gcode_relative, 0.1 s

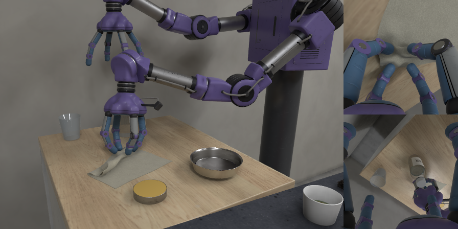R 737 0 275, 0 0 -100, -36 93 0, 195, tips 0 -110 179, 109 0 179, 0 109 179, -109 0 179. L 723 292 23, 8 22 -97, -43 89 16, 43, tips 0 31 179, 31 0 178, -1 -31 178, -32 0 179. Camera 721 1176 401, -17 -94 -29, -99 17 0

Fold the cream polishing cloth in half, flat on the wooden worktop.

T2 G91 G1 X-3.0 Y-1.5 Z-0.1 A0.0 B0.0 C0.0 S35.0
T2 M100 (thumb) 0.0 -3.2 0.0
T2 M100 (index) -3.2 0.7 0.2
T2 M100 (middle) -0.2 3.0 0.2
T2 M100 (ring) 3.2 0.0 0.1
